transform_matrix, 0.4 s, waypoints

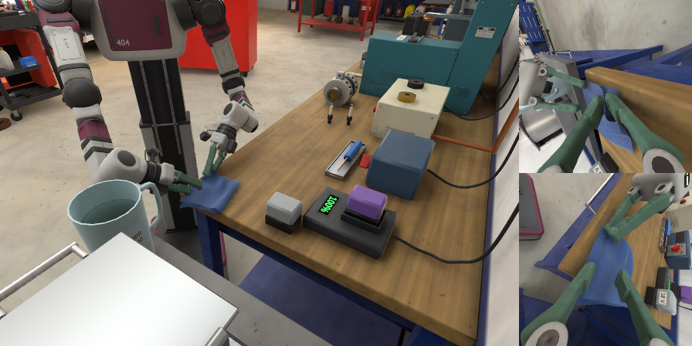R 441 104 914, -29 71 -64, 40 70 59, 34. L 369 156 902, 61 -50 -62, -53 33 -78, 2. Camera 1132 157 1453, -79 16 -59, 20 98 0
right matrix: -0.870 0.401 -0.286 0.441 0.089 0.699 0.709 0.104 0.484 0.592 -0.644 0.914; gripper: 0.034
left matrix: -0.589 -0.531 0.609 0.369 -0.805 0.326 -0.495 0.156 0.065 -0.782 -0.620 0.902; gripper: 0.002

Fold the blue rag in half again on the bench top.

right matrix: -0.871 0.400 -0.286 0.441 0.089 0.699 0.709 0.104 0.484 0.592 -0.645 0.913
left matrix: -0.590 -0.531 0.608 0.360 -0.805 0.325 -0.496 0.154 0.066 -0.782 -0.620 0.915; gripper: 0.000
